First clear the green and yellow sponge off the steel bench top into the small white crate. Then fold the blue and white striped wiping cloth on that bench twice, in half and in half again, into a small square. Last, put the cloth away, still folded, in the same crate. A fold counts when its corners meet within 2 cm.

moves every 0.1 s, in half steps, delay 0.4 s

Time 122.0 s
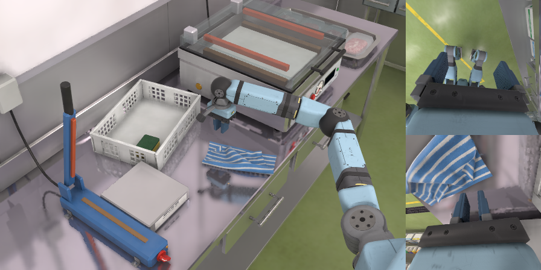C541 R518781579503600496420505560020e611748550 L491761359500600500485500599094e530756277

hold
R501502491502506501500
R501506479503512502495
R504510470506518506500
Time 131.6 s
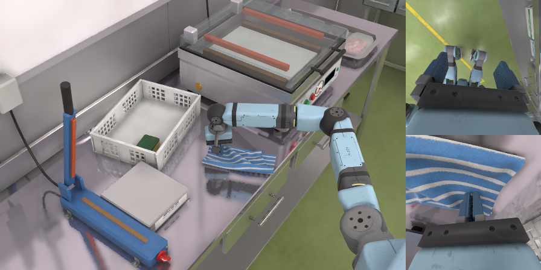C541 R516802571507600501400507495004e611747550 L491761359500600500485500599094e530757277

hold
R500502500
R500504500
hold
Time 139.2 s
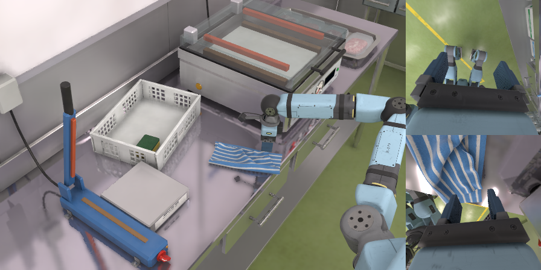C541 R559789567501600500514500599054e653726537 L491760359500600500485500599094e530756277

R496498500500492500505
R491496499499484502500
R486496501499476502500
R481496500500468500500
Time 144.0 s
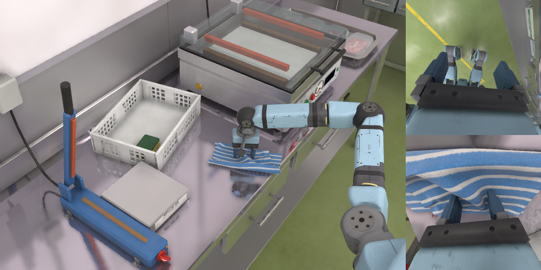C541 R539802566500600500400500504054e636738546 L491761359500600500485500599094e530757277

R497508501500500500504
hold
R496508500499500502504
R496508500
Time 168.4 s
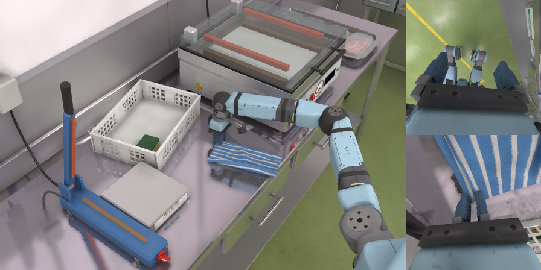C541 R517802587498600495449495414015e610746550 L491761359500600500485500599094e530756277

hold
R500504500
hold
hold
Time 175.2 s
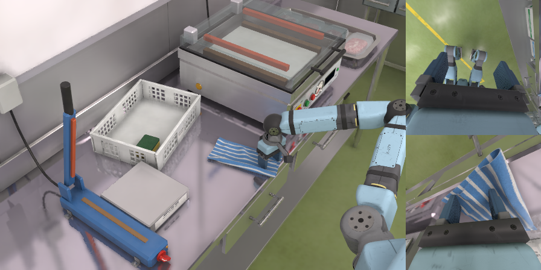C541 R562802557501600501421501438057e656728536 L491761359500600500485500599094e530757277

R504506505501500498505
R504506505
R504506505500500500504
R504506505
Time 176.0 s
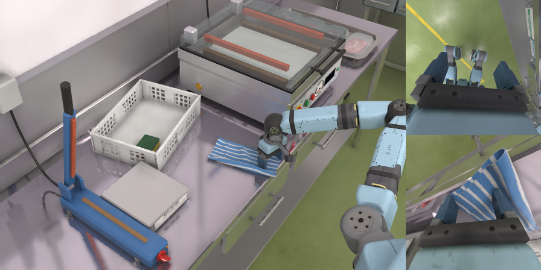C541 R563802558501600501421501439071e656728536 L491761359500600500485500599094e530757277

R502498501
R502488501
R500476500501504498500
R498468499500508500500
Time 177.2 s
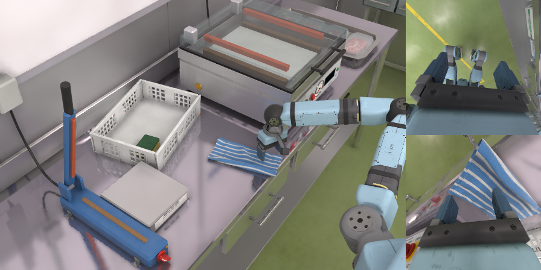C541 R561792559501600500411501455071e656725535 L491760359500600500485500599094e530757277

hold
R491500504500508500497
R482500508500516500491
R470502512500522500500
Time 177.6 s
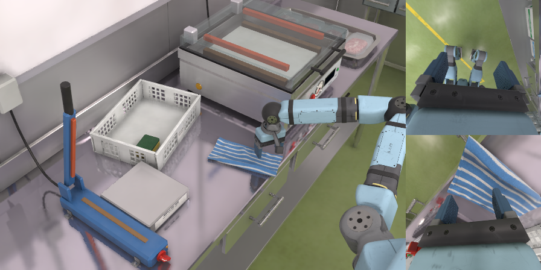C541 R560791559501600500407501464071e655725535 L491761359500600500485500599094e530757277

R461502514500526500494
R455500517500530500500
R454500519500530500494
R452502518500530500500
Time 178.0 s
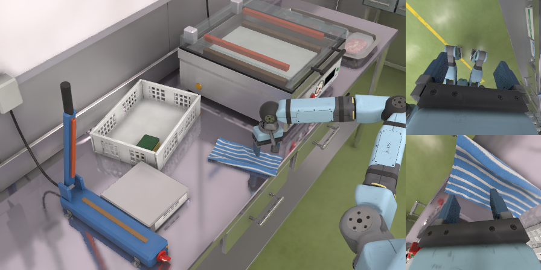C541 R557791560501600500404501472062e653725536 L491761359500600500485500599094e530757277

R449500519502530501494
R447500522502532501500
R447500522500530500495
R443506522500526500500
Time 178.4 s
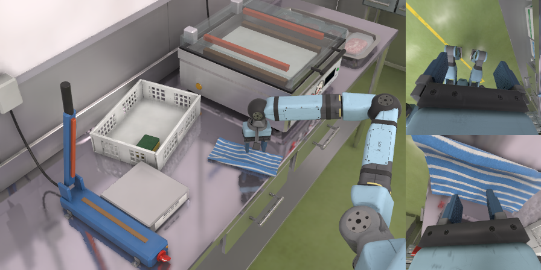C541 R547791564501600500400501495050e644726540 L491761359500600500485500599094e530757277

R440514522500524500496
R437524523502520501500
R436530525502518501500
R447528522500516500500
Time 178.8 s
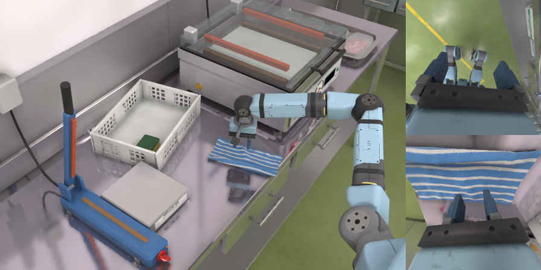C541 R535791568501600500402501518039e632729545 L491760359500600500485500599094e530757277

R463522515500510500500
R482510508502504501500
R493502503502502501503
hold
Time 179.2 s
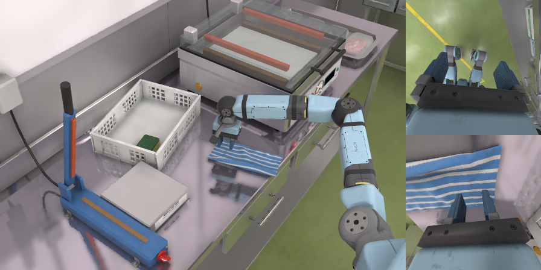C541 R521796574501600500406501534035e618736548 L491761359500600500485500599094e530757277

R500502500500500500495
hold
hold
hold
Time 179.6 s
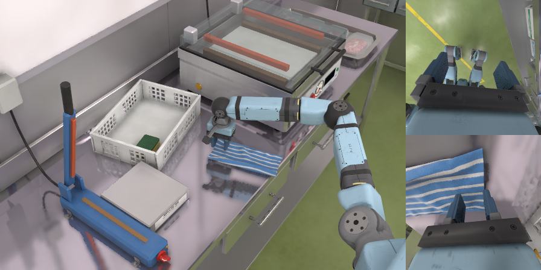C541 R517798575501600500407501537038e613739549 L491760359500600500485500599094e530757277

R503504499
R505510499
R504512498
R500512500
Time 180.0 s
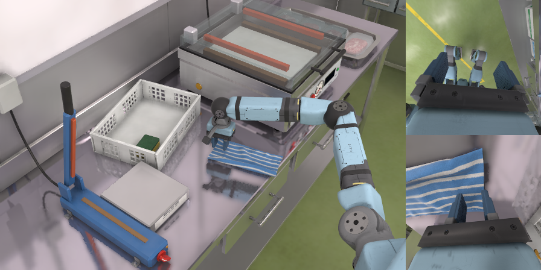C541 R517799575501600500407501537033e613739549 L491761359500600500485500599094e530757277

hold
R500502500
hold
hold
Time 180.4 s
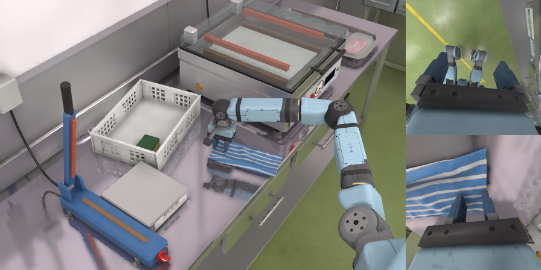C541 R518801575501600500407501537033e613739549 L491761359500600500485500599094e530757277

hold
R500504500
R500506500
R500506500
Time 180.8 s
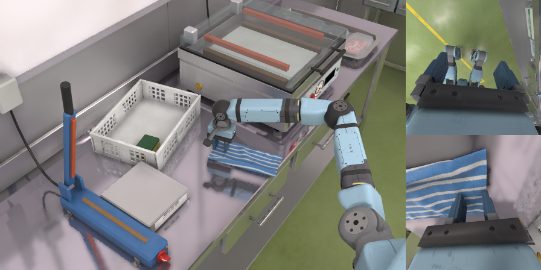C541 R518801575501600500407501537033e613739549 L491761359500600500485500599094e530757277

R500506500
hold
R500508500
hold
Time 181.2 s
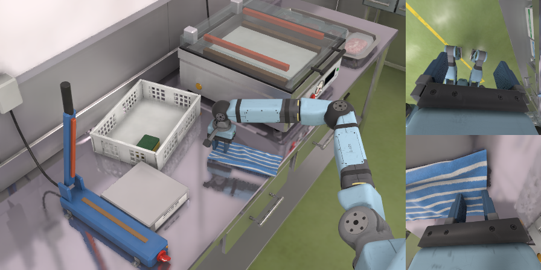C541 R518802575500600500407500537033e613739549 L491761359500600500485500599094e530757277

hold
R499506502500498500495
R497508501
R495508501500500500490
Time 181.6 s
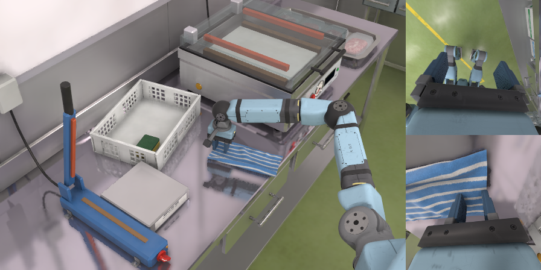C541 R518802575500600500407500537033e613739549 L491760359500600500485500599094e530757277

R493508503
R493508503499500497496
hold
R495508501500500500495
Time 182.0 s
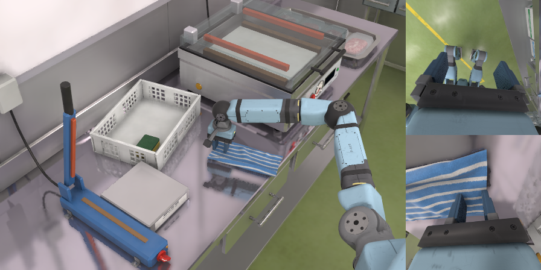C541 R517802575499600500407499537023e613739549 L491760359500600500485500599094e530757277

R493508503
R493508503500500500496
R493506503
R493508503500500500496
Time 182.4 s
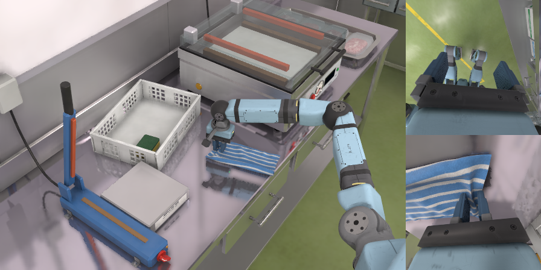C541 R517802576500600500407500537014e612740549 L491760359500600500485500599094e530757277

R493508503
R495508501
R495508501
R495508501
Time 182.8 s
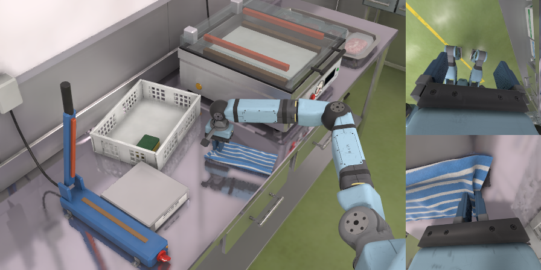C541 R515802576500600500407500537008e611741549 L491760359500600500485500599094e530757277

hold
hold
R499508502
hold
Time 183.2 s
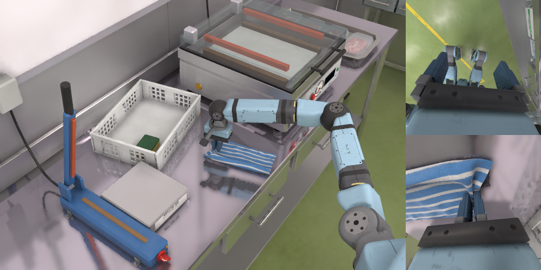C541 R515802576500600500407500536008e610741549 L491760359500600500485500599094e530757277

hold
R493506503
R487506506499502497500
R479504511
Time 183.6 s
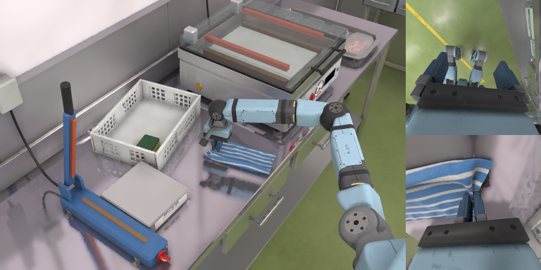C541 R514802576500600500407500536008e610742549 L491760359500600500485500599094e530757277

R475500511
R480494509
R488488504
R500476500
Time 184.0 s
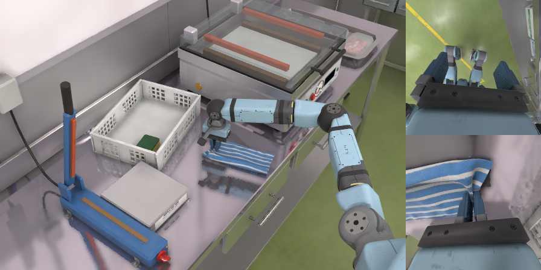C541 R513802577501600500407501537008e608743550 L491760359500600500485500599094e530757277

R509472496
R513472494501500503500
R513474494
R515476495501500503500
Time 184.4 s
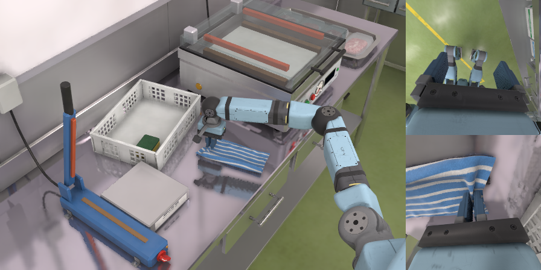C541 R509800579501600500407501537008e604746550 L491761359500600500485500599094e530757277

R516476496501500505500
R518478492501500505500
R521480492501500505500
R520482491501500505500
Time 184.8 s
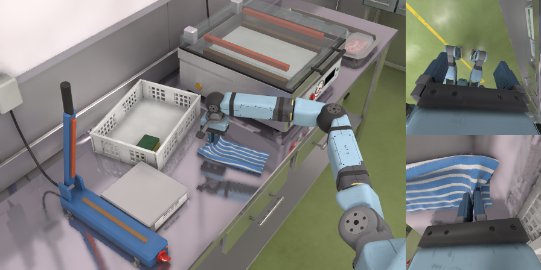C541 R512793577499600501407499537008e609742550 L491761359500600500485500599094e530757277

R521484492501500505500
R521484492503500507500
R521484492504500509500
R521486492504500509500
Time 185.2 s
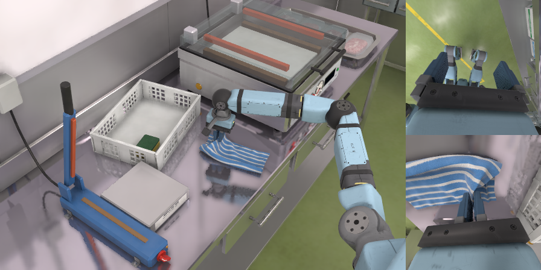C541 R516789576495600502407495537008e614739549 L491761359500600500485500599094e530757277

R524486491502500508500
R522488490502500508500
R522488490502500508500
R518492492503500507500
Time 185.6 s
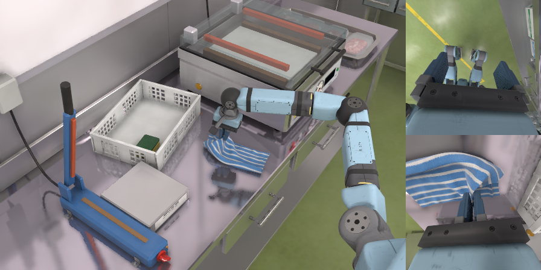C541 R521785574489599505408488537008e622735548 L491761359500600500485500599094e530757277

R514494497502500504500
R507498497
hold
R500500500
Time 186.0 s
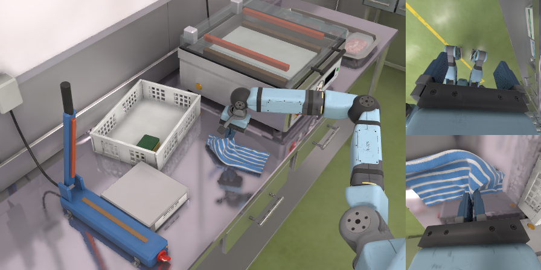C541 R526783572483598507409481537008e630731546 L491761359500600500485500599094e530757277

hold
hold
R494500499
R486498496
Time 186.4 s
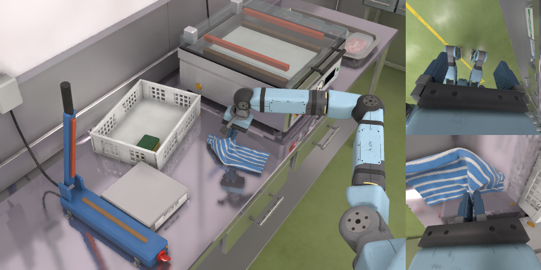C541 R527782571482598507409480537008e633730545 L491761359500600500485500599094e530757277

R479498492
R474498489
R472498488
R474500489
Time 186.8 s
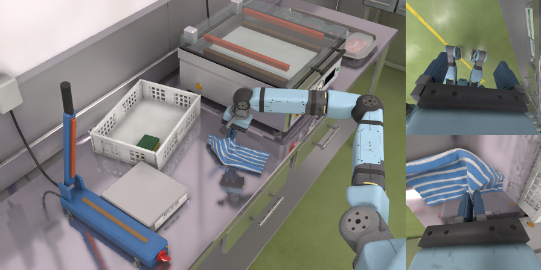C541 R526782571482598507409480537008e632730545 L491760359500600500485500599094e530757277

R474500489
R474500489
R472504488
R474508489502500501500
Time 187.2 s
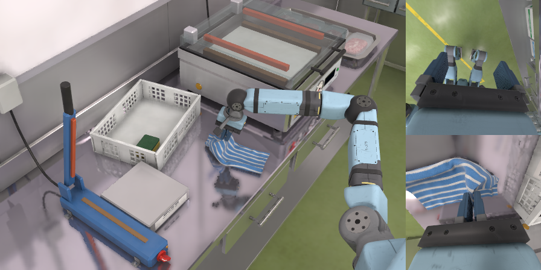C541 R521782569482598507409480536008e628732546 L491761359500600500485500599094e530757277

R477512488
R477512488
R482512491
R488510493
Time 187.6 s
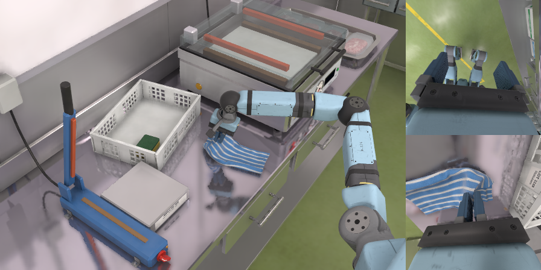C541 R515782566482598508409480537008e623734547 L491761359500600500485500599094e530757277

R495504497
R498500499
hold
hold
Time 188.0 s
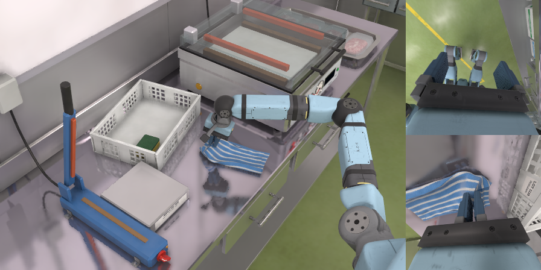C541 R510785564482598508409480536008e618736548 L491761359500600500485500599094e530757277

R498504503
R495506509
R492508514
R490512517
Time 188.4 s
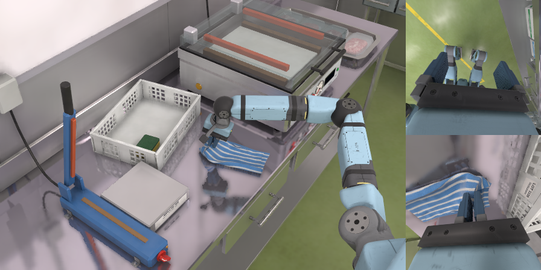C541 R510785564481598508409480536008e618737548 L491761359500600500485500599094e530757277

R491512518
R498512520498500499500
R502512520
R502512520499500497500
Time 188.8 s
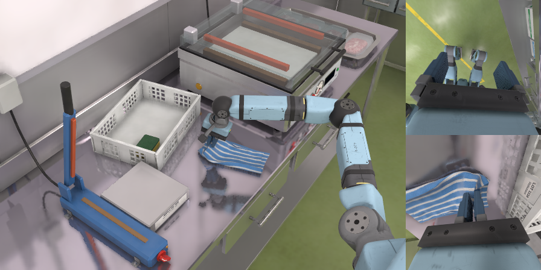C541 R508787566481598508409480536008e616737549 L491761359500600500485500599094e530757277

R503514518
R505514519499502497500
R507514520
R507514520499500497500
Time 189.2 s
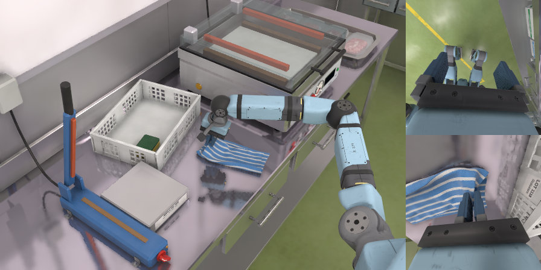C541 R508790571483598507409481536008e614739549 L491760359500600500485500599094e530757277

R505514519
R504516516499500497500
R506516517498500496500
R506516517
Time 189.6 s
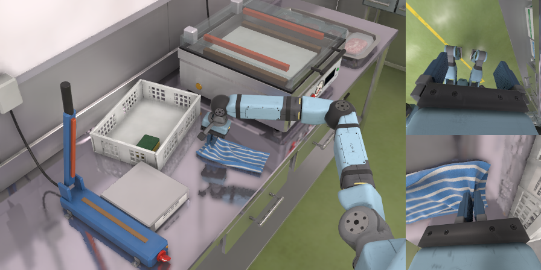C541 R509793575484599506409483537008e614739549 L491761359500600500485500599094e530757277

R505514515499500497500
R504508509
R501504503
hold
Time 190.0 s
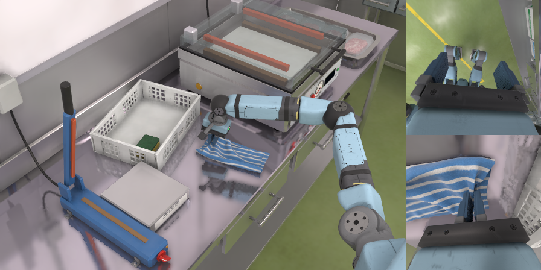C541 R510797579487599505408486537008e612740549 L491761359500600500485500599094e530757277

R500500500
hold
hold
R501500503500502500500
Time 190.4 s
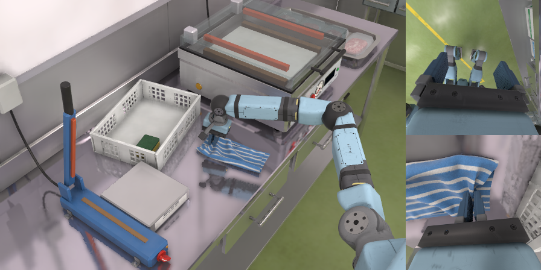C541 R511798580487599505408487537008e612740549 L491761359500600500485500599094e530757277

R500500507
R502500513500504500500
R502500513500508500500
R502502513498508499500
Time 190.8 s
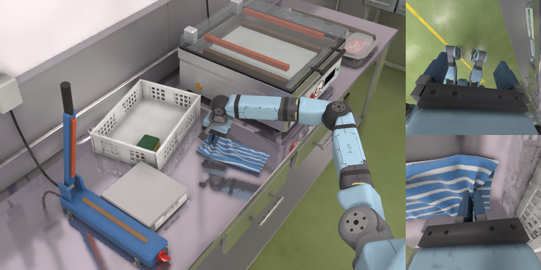C541 R511798581487599505408487537008e612740549 L491761359500600500485500599094e530757277

R503504514498506499500
R504506512498506496500
R504508509498506496500
R504508509499504497500
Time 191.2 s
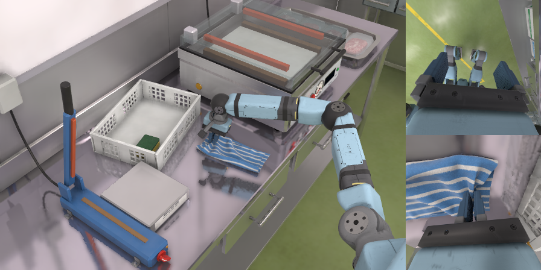C541 R511798584488599505410487542008e611741549 L491761359500600500485500599094e530757277

R505506508499504497500
hold
hold
hold
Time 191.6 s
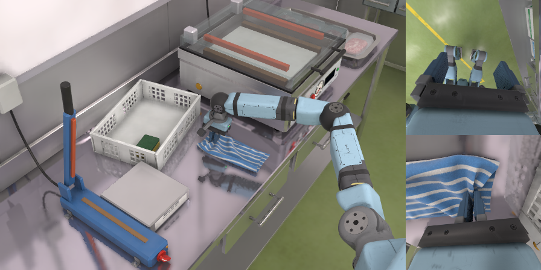C541 R512800586490599504412490546008e610742549 L491761359500600500485500599094e530757277

R500502500498502499500
R501504503498506496500
R501506503499510495500
R502506501497512493500
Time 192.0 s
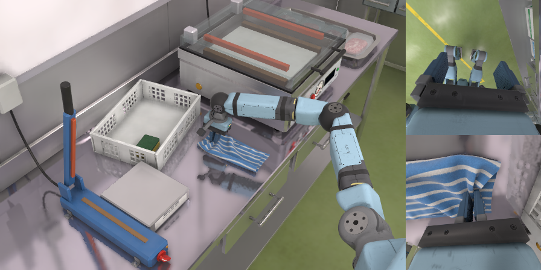C541 R512800586491600504412490547008e609742550 L491761359500600500485500599094e530757277

R502508501495514492500
R503508502497512493500
R503506502497510493500
R502506501499508495500
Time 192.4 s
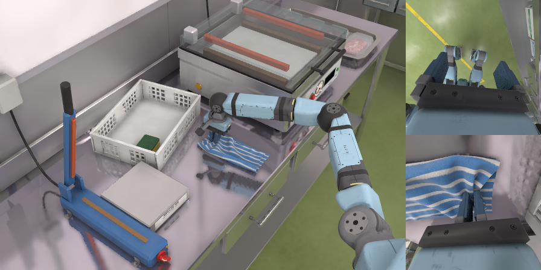C541 R513801587494600503415494552008e608743550 L491761359500600500485500599094e530757277

R502508501499504497500
hold
hold
hold
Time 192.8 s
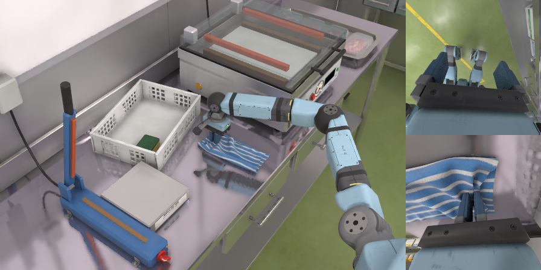C541 R513802587499600500420499559008e606744550 L491760359500600500485500599094e530757277

hold
hold
hold
R499508502
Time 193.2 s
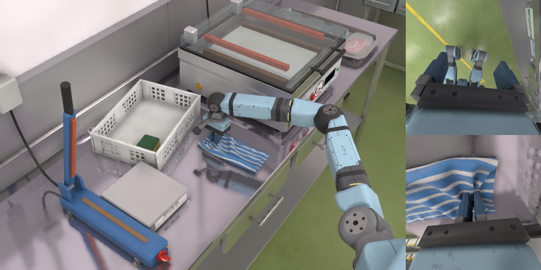C541 R513802587500600500420500560008e605744550 L491761359500600500485500599094e530757277

hold
hold
hold
hold
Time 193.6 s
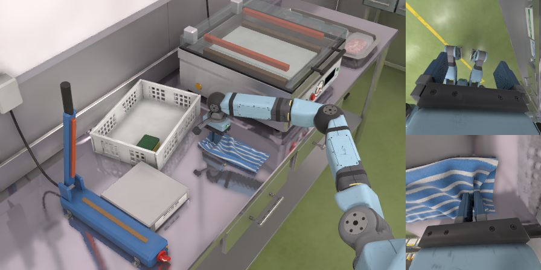C541 R513802587500600500420500560008e605744550 L491761359500600500485500599094e530757277

R499508502500500500505
R496508502502500501500
R495508504502500501511
R495504504
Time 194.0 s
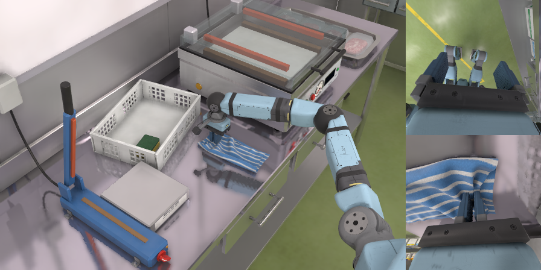C541 R513802587500600500420500560008e605744550 L491760359500600500485500599094e530757277

R494504506500498500506
R492504505
R493504503500500500505
R495504504
